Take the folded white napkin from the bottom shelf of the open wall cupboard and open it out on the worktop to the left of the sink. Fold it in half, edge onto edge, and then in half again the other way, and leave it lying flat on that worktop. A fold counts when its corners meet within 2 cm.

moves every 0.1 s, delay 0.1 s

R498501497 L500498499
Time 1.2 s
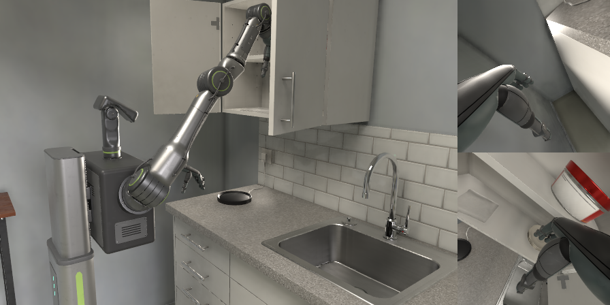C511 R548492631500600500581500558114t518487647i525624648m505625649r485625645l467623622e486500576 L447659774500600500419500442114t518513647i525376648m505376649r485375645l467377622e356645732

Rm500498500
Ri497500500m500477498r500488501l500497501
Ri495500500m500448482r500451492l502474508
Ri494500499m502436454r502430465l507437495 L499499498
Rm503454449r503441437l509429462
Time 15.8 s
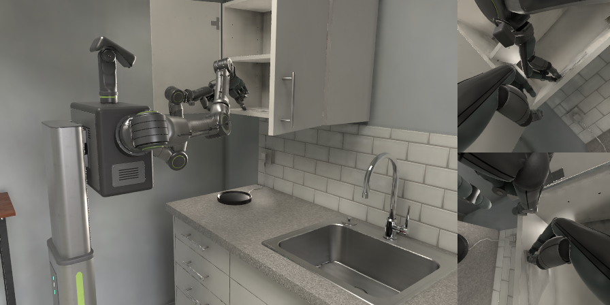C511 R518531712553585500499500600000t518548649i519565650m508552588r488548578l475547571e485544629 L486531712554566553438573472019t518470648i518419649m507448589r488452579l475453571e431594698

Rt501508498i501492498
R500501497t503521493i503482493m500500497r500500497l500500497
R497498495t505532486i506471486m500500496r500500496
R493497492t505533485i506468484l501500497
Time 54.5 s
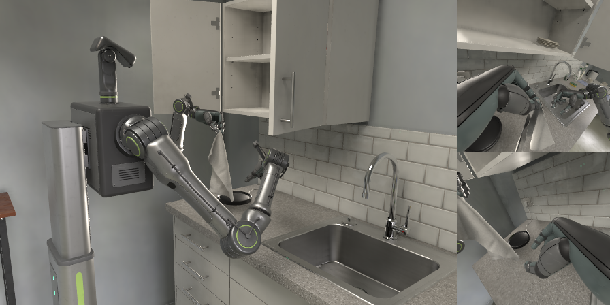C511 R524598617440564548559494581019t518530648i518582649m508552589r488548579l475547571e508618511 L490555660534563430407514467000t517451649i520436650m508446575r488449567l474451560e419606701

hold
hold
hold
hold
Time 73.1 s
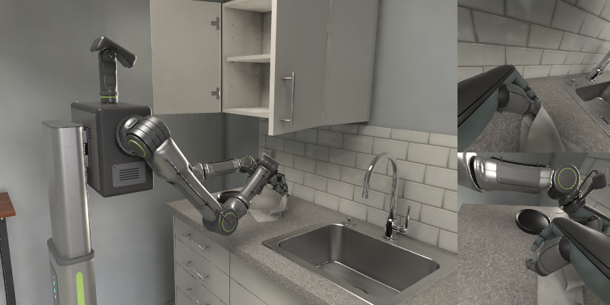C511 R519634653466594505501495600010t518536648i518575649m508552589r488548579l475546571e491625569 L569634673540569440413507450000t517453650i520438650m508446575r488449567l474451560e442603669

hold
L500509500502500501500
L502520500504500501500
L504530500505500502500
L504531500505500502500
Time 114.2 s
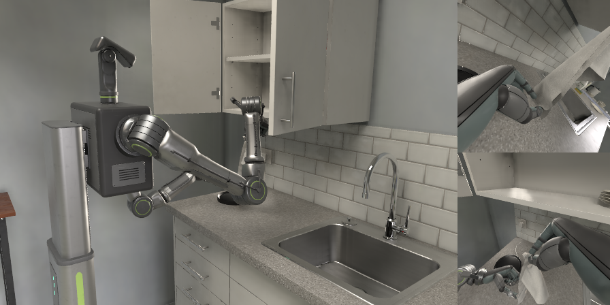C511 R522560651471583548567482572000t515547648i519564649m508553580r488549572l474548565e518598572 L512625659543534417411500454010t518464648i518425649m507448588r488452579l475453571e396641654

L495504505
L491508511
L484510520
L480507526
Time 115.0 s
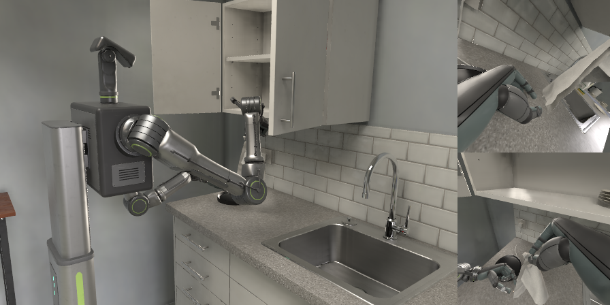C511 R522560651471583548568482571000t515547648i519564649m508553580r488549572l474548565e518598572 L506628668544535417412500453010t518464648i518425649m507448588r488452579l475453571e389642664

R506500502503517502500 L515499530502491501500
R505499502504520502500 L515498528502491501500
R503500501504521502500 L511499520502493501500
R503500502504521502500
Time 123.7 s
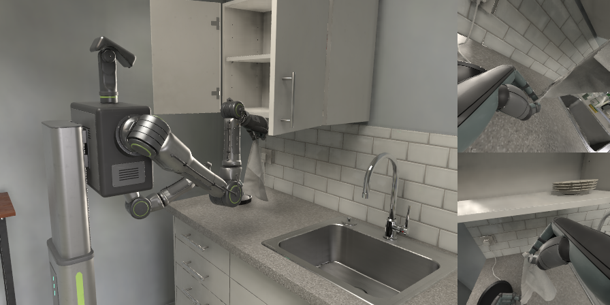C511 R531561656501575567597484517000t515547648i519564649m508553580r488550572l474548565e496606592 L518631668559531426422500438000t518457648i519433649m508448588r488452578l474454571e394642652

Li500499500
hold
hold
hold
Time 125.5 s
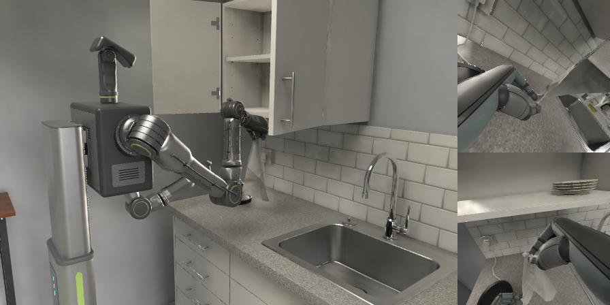C511 R531561656501575567597484517000t515547648i519564649m508553580r488550572l474548565e496606592 L517629667559531426422500438000t518458648i519431649m508448589r488452579l474454571e394642651

Li500504500
Lt500495500i501506500
Lt500495500i501507499
Lt500494500
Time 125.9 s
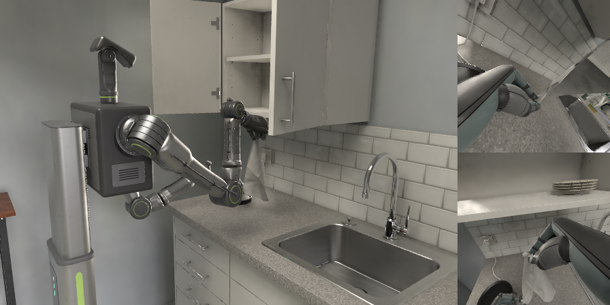C511 R531561656501575567597484517000t515547648i519564649m508553580r488550572l474548565e496606592 L517629667559531426422500438000t518452648i519434650m508448589r488452579l474454571e394642651

Lt500492499i501508498
Lt500490497i501510497m500500499r500500499l501500499
Lt501485495i503516495m500500496r500500496l501500497
Lt502480493i504521493
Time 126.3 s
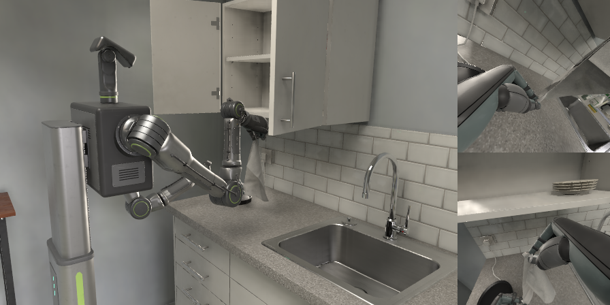C511 R531561656501575567597484517000t515547648i519564649m508553580r488550572l474548565e496606592 L517629667559531426422500438000t518452650i519435650m508448588r488452578l475454571e394642651

Lm500500496r500500496l501500497
Li502519493m500500496r500500497l501499497
Lm500500496r500500497l501499497
Lm500500496r500500497l500499497
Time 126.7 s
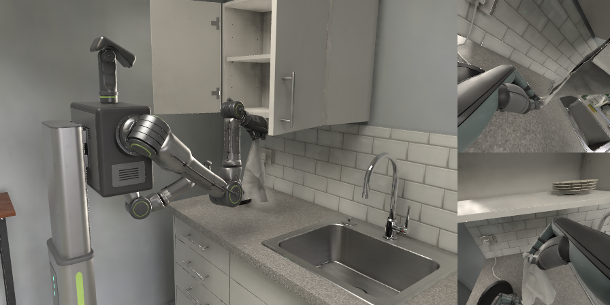C511 R531561656501575567597484517000t515547648i519564649m508553580r488550572l474548565e496606592 L517629667559531426422500438000t516452649i521437650m508448582r488452574l475453566e394642651

Lt504480493m500500496r500499497l500500497
Lm500500496r500499497l500500497
Lm500500497r500499497l500499497
R500499498 L498497499501501500500m500499497r499499497
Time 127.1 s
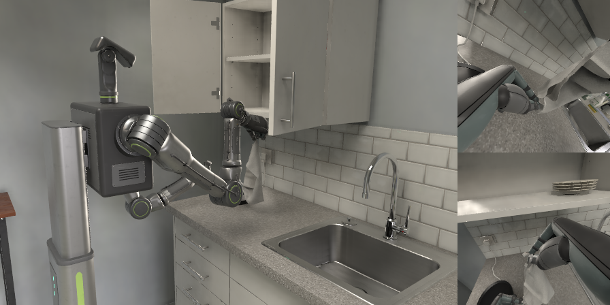C511 R531561656501575567597484517000t515547648i519564649m508553580r488550572l474548565e496606592 L517629667559531426422500438000t515452649i520437650m508448577r489451570l475453563e394642651

R503503494500497500500 L493488496506504498500
R508507488500493501500 L488478493511509495500m500499498r499499498l500499499
R511511484500490501500 L484470491516512493500r500498499
R512513482500489501500 L484467490518514492500
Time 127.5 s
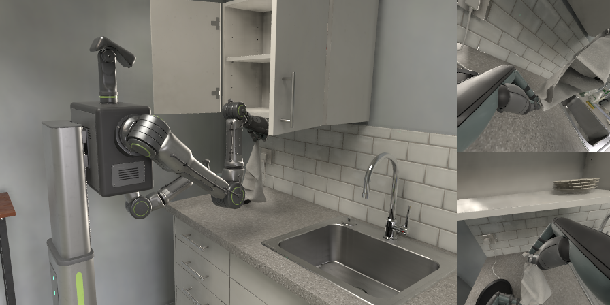C511 R532562654498575566596484521000t515547648i519564649m508553580r488550572l474548565e499607589 L515625666556535425419507442000t515452649i520437650m508447575r488450567l474451561e394642652

R512515481500489501500 L485466491519514492500
R510517481501489501500 L486464492518514491500
R509519481501489501500t503506499 L488463494518514491500
R509521481501489501500t503506498i501495498 L490463495518515491500
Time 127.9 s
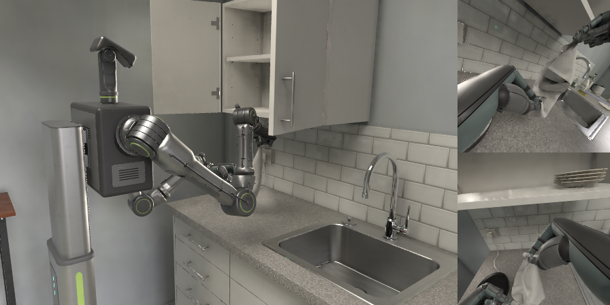C511 R535567649491575566594485531000t515547648i519564649m508553580r488550572l474548565e508609573 L511616664550545425413523456000t515452649i520437650m508447574r488449567l474451561e395641658

R509522482501489501500t503507498i501494498m500500499r500500499 L491463495518515492500
R509523482501489501500l500500499 L491463496518515492500
R508523483501489501500 L491462496518514492500
R507523484501489501500 L492462496518514492500
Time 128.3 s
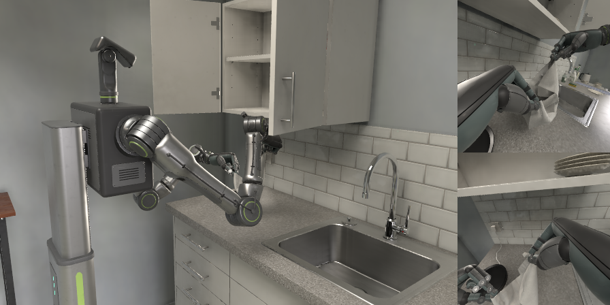C511 R539575643481574564589485544000t515548648i520564649m508553580r489550571l474548564e512612556 L507603662542557429411540480000t514452649i519437650m508447574r488449567l474451561e400637667

R505523487500489501500m500500499r499500499 L493462496518514492500
R503524489500489501500 L494463496518514492500
R500524492500489501500 L495463496518514492500
R498524495501489500500t503506499i501495499m500500501 L496464496518514491500
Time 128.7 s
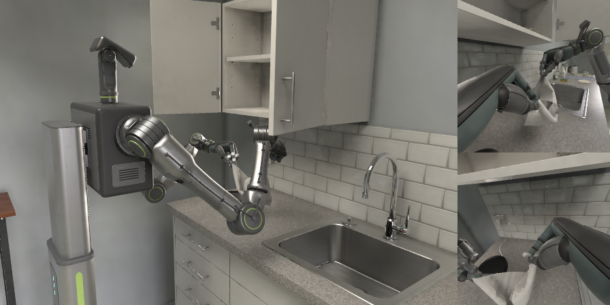C511 R540583638472574561583486554000t515548648i520564649m508553579r488550570l474548564e513615543 L505592661537567436413550503000t513451649i520437650m508447574r488449567l474451561e406630677

R496524498501489500500r500500501l501500501 L497464496518515491500
R494524500501489500500 L498464496518515492500
R493525501500489501500m500500501 L498464496518514492500
R492525502500489501500t503507498 L498464496518514492500
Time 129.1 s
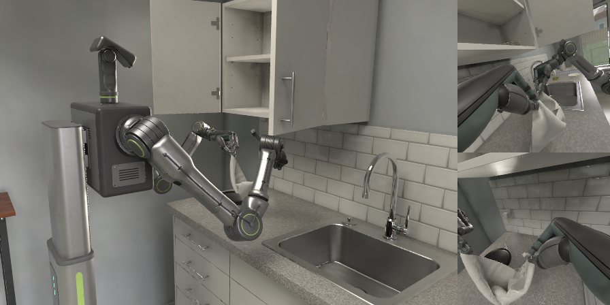C511 R539590637465574558576486563000t516547649i520564650m508553580r488550571l474548565e511618538 L505582660534575444420555524000t513451649i520438650m508447574r488449567l474451561e415621685

R492525502500489501500i500494498 L498465495518514492500
R493523502500490501500 L498467495518513492500
R495516501500493500500 L498476497513509494500
R497508500r500500501
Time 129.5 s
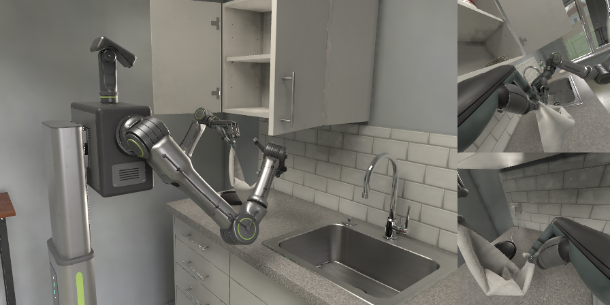C511 R537600638457573553567487573000t515547649i519564650m508553580r488550571l475548565e508621537 L504570660534584457432554550000t513451649i520438650m508447574r488449567l474451561e424610691

L498495500502502499500
L498498500
hold
hold
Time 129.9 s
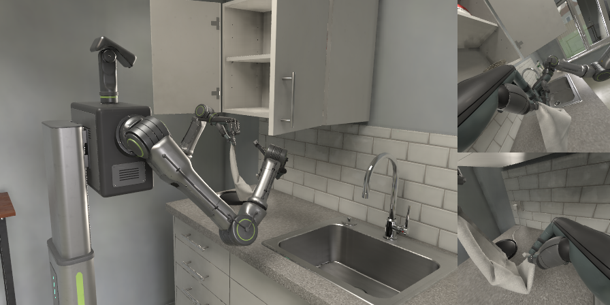C511 R536601638456573552566487574000t515547649i519564650m508553580r488550572l475548565e507622537 L504568660534585459434553554000t513451649i520438650m508447574r488449567l474451561e426606692

hold
R498499500
R498499501
hold
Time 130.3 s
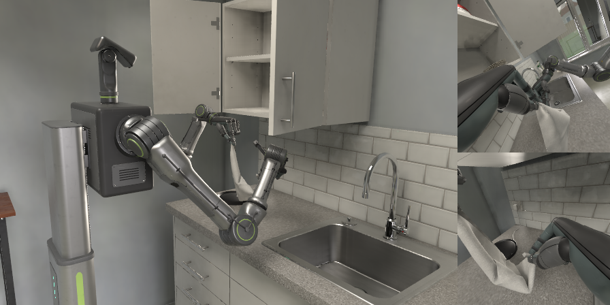C511 R536601638456573552566487574000t515547649i519564650m508553580r488550572l475548565e507622537 L504568659534585459434553554000t513451649i520438650m508447574r488449567l474451561e426606692

hold
hold
L498499500
hold
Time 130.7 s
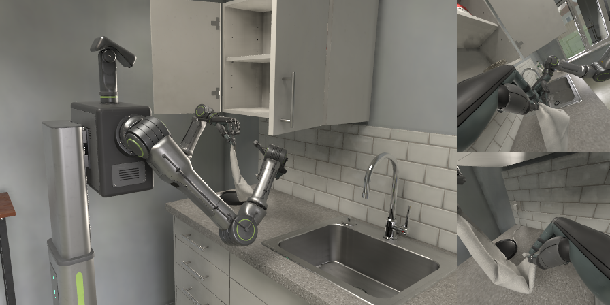C511 R536601638456573552566487574000t515547649i519564650m508553580r488550572l475548565e507622537 L504568659534584459434553554000t513451649i520438650m508447574r488449567l474451561e426606692

hold
hold
hold
hold
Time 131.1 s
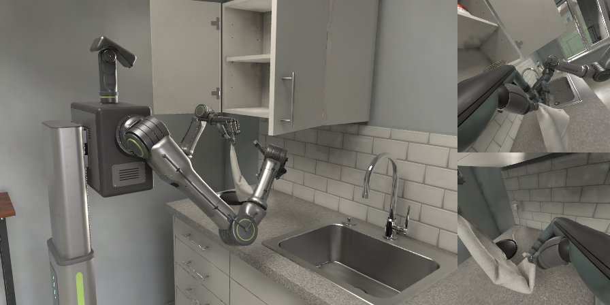C511 R536601638456573552566487574000t515547649i519564650m508553580r488550572l475548565e507622537 L504568660534584459434553554000t512451649i520438650m508447574r488449567l474451561e426607692

hold
hold
hold
L498498500501501499500
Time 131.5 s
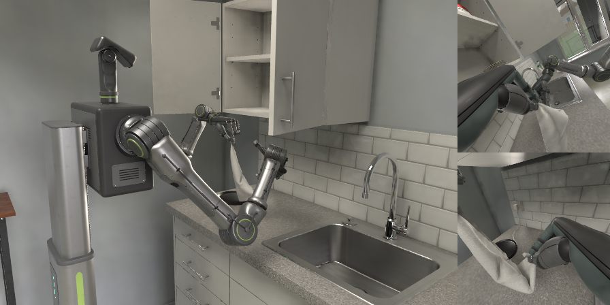C511 R536601638456573552566487574000t515547649i519564650m508553580r488550572l475548565e507622537 L504568659534584459434553554000t512452649i520438650m508447574r488449567l474451561e426607692

Rt503504499i501497499m500500501r500499501l500500501 L498494499505505496500t507483495i503514495
Rt503495500i500506500m499499504r500500502l500500502 L497489499510509493500t507484495i502513495
Rt503485500i499515500m499500507r500501504 L497485498514513490500t506486496i501512496
R500498498t502483500i498517500m500500507r500501504l500500502 L497484498516515489500t506487496i501511496
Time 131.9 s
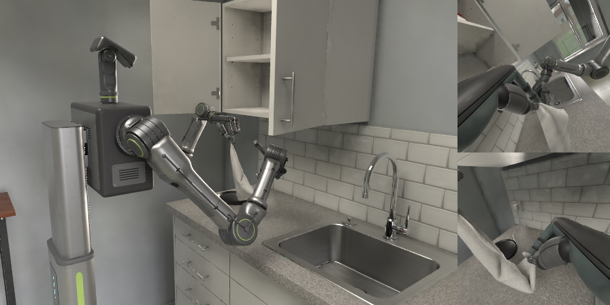C511 R536601638456573552566487574000t516547648i520565650m508552582r488549573l474548566e507622537 L504567659535585461438552559000t513451649i521438650m508447574r488449567l474451561e427605693

R507496491m500500503r500500502l500500502 L497483497517515489500i502511496
R515494483500499500500m500500501r500499501l500500502 L497484497517515489500t507488497i502510497
R522497479500497501500r500499501 L496483497517515489500m500500501
R523503480500494503500l501500501 L496483497516515489500
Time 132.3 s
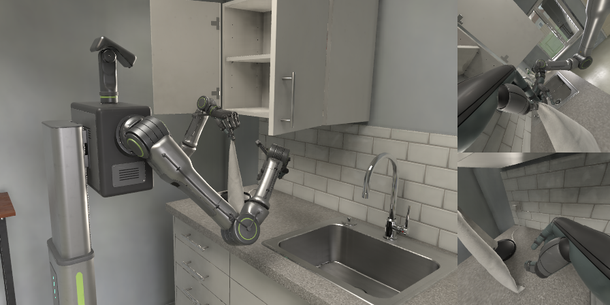C511 R539600635456573551565487575019t518530648i518581650m507552588r488549577l474548569e508620534 L504562659541587472458545579000t512451649i520438650m508447574r488449567l474451561e432598694

R519511487499490505500r500499501 L496484498516515489500i501509497
R514518494498485507500r500499501l501499501 L496484499516515489500t506489497l500500501
R510523500498482508500r500499501 L496484499516515488500m500500501r500500501
R509526503498481509500l500499501 L496484499516515489500
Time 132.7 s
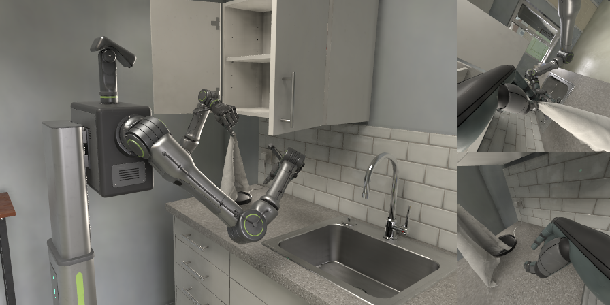C511 R545604630445571544556492582019t518530648i518581650m507552588r488548578l475547570e513615530 L503557659548585480478533592000t512451649i520438650m508447575r488449567l474451561e436591695

R507528504498480509500 L496484498517515489500
R506527504498481509500 L496485498516514489500
R503519503498486506500 L496489498511510492500l501500500
L497494500506506496500
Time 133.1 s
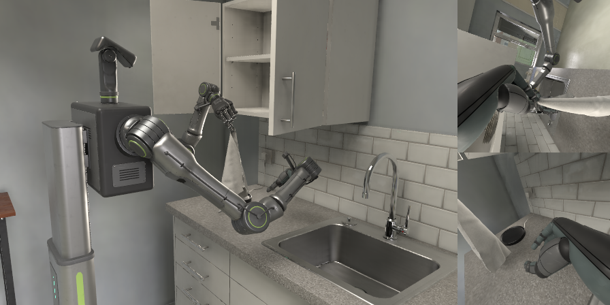C511 R547614631430565529537498593019t518530648i518581650m507552588r488548579l474546571e517611538 L503552659556582487497517598000t512451649i520438650m508447576r488449568l474451561e440585695

hold
hold
hold
L498499500
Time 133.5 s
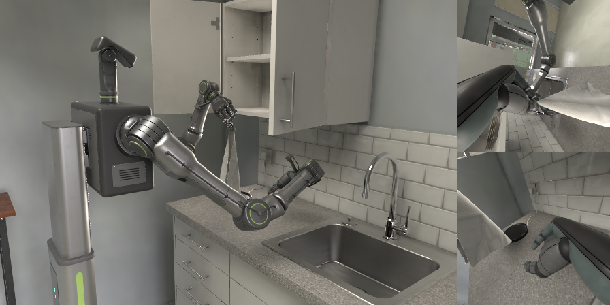C511 R548615631428564526533500594019t518530648i518581650m507552588r488548579l474546571e518610541 L503551659558581488501514599000t512451649i520438650m508447576r488449568l474451561e441583695

hold
hold
hold
R498498501
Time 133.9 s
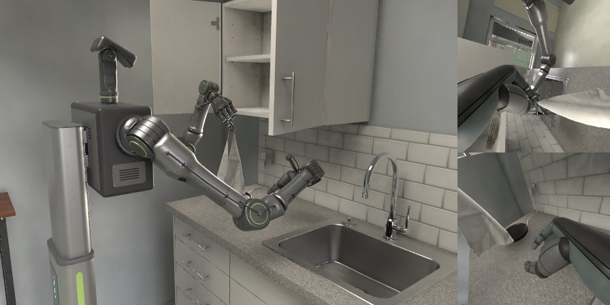C511 R548615631428564526533500594019t518530648i518581650m507552588r488548579l474546571e518610541 L503551659557581488501514599000t512451649i520438650m508447576r488449568l474451561e441583695

hold
L498499501
hold
hold
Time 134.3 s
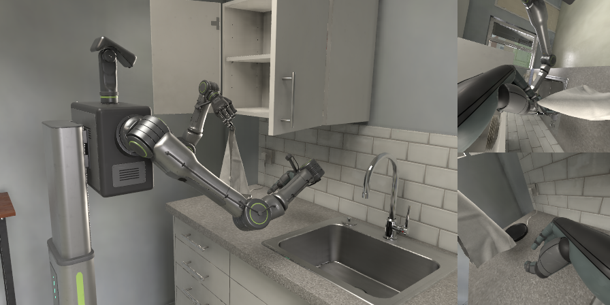C511 R548615631428564526533500594019t518530648i518581650m507552588r488548579l474546571e518610541 L503551659557581488501514599000t512451649i520438650m508447576r488449568l474451561e441583695

hold
hold
hold
hold
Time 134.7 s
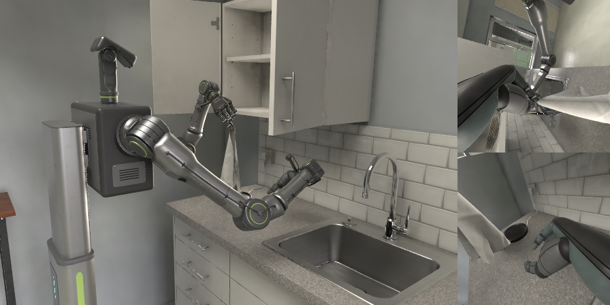C511 R548615631428564526533500594019t518530648i518581650m507552588r488548579l474546571e518610541 L503551659557581488501514599000t512451649i520438650m508447576r488449568l474451561e441583696

hold
hold
hold
hold
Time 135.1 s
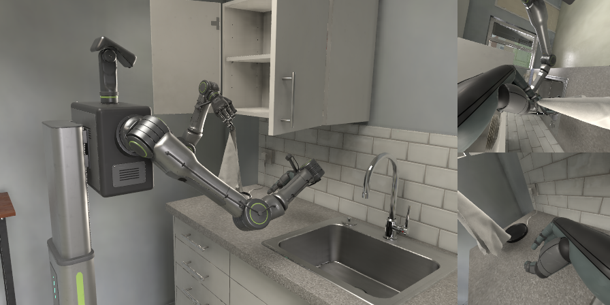C511 R548615631428564526533500594019t518530648i518581650m507552588r488548579l474546571e518610541 L503551659557581488501514599000t512451649i520438650m508447576r488449568l474451561e441583696

hold
hold
hold
hold
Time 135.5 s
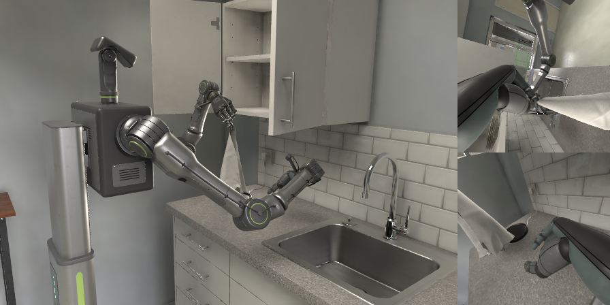C511 R548615631428564526533500594019t518530648i518581650m507552588r488548579l474546571e518610541 L503551659557581488501514599000t512451649i520438650m508447576r488449568l474451561e441583696

hold
hold
hold
hold
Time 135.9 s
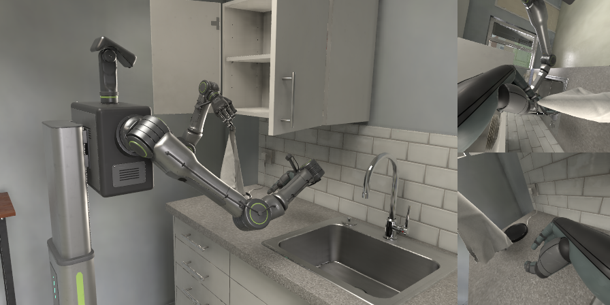C511 R548615631428564526533500594019t518530648i518581650m507552588r488548579l474546571e518610541 L503551659557581488501514599000t512451649i520438650m508447576r488449568l474451561e441583696

hold
hold
hold
hold
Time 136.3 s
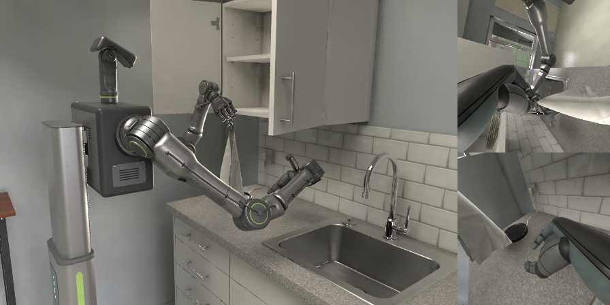C511 R548615631428564526533500594019t518530648i518581650m507552588r488548579l474546571e518610541 L503551659557581488501514599000t512451649i520438650m508447576r488449568l474451561e441583696

hold
hold
hold
hold
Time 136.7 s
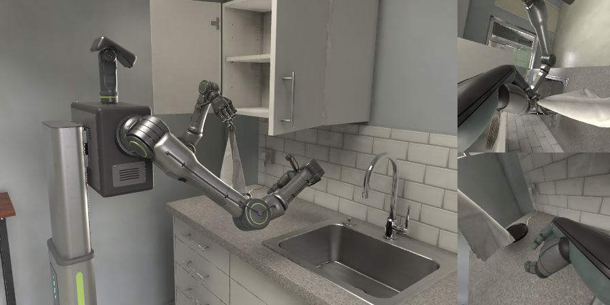C511 R548615631428564526533500594019t518530648i518581650m507552588r488548579l474546571e518610541 L503551659557581488501514599000t512451649i520438650m508447576r488449568l474451561e441583696

hold
hold
hold
hold
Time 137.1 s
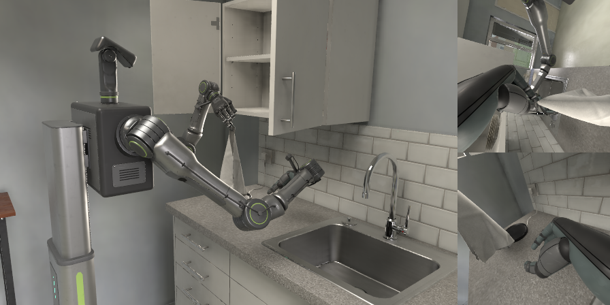C511 R548615631428564526533500594019t518530648i518581650m507552588r488548579l474546571e518610541 L503551659557581488501514599000t512451649i520438650m508447576r488449568l474451561e441583696

hold
hold
hold
hold
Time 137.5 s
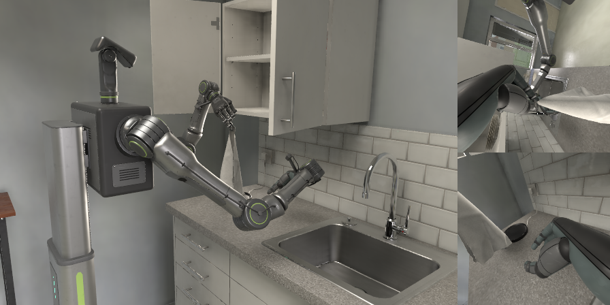C511 R548615631428564526533500594019t518530648i518581650m507552588r488548579l474546571e518610541 L503551659557581488501514599000t512451649i520438650m508447576r488449568l474451561e441583696

hold
hold
hold
hold
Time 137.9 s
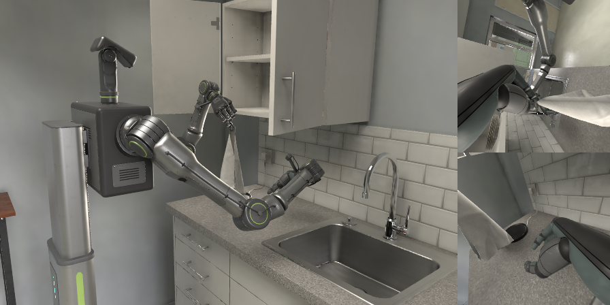C511 R548615631428564526533500594019t518530648i518581650m507552588r488548579l474546571e518610541 L503551659557581488501514599000t512451649i520438650m508447576r488449568l474451561e441583696

R493501498501504502500t500504500i500496500 L498500500500498499500
R487503497502508503500t500503499i500496499 L498501501500496499500
R483504495503511505500t500507498i501492498m500500498r500500498l501500499 L497502501500492499500
R481504495504513505500t500503500i500497500m500499500r500500501l501500500 L497503501500488498500
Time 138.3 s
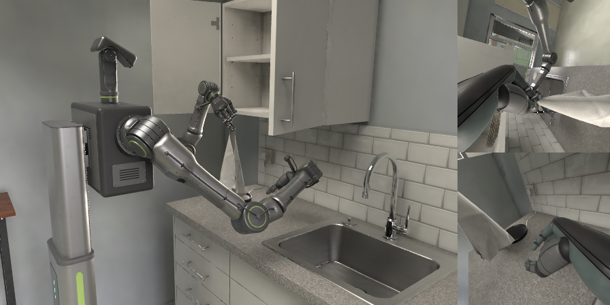C511 R546616631428563530538500592014t518533648i518578649m507552588r488548578l474546571e516612539 L503551659558581490498514599000t512451649i520438650m508447576r488449568l474451561e441583695

R481505495504513505500t500502500i500498500r500501500 L498505502500484498500
R481506496504513505500t500504499i500496499m500500498r500501497l500501498 L498507502500482497500
R480505496503512506500t499500500i499500500m500501501r500500501l500500501 L499508503499481497500
R480505496503512506500r500499501 L498508503499480497500
